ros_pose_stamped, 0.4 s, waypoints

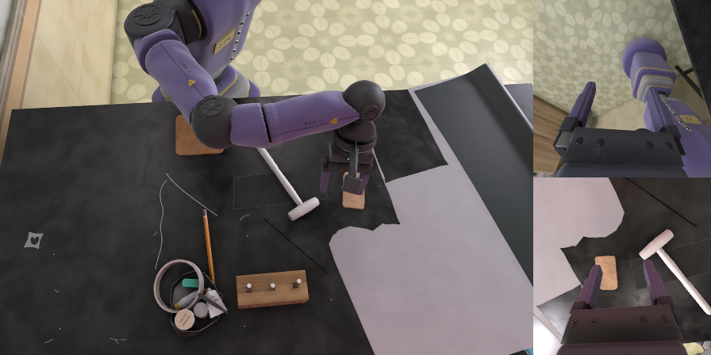R 509 -138 88, 25 -30 -92, -81 -59 -3, 55. L 320 260 200, 0 0 -100, 0 -100 0, 68. Camera 548 -450 728, -22 34 -92, 77 64 5
right_pose: {position: {x: 0.5089, y: -0.1377, z: 0.0879}, orientation: {x: 0.873, y: -0.445, z: 0.186, w: 0.080}}
right_gripper: {position: 0.0550}
left_pose: {position: {x: 0.3203, y: 0.2599, z: 0.2000}, orientation: {x: -1.000, y: -0.001, z: 0.002, w: 0.000}}
left_gripper: {position: 0.0680}

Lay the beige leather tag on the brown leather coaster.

right_pose: {position: {x: 0.5280, y: -0.0907, z: 0.0477}, orientation: {x: 0.883, y: -0.470, z: 0.001, w: 0.001}}
right_gripper: {position: 0.0580}
left_pose: {position: {x: 0.3204, y: 0.2597, z: 0.1999}, orientation: {x: -1.000, y: -0.001, z: 0.002, w: 0.000}}
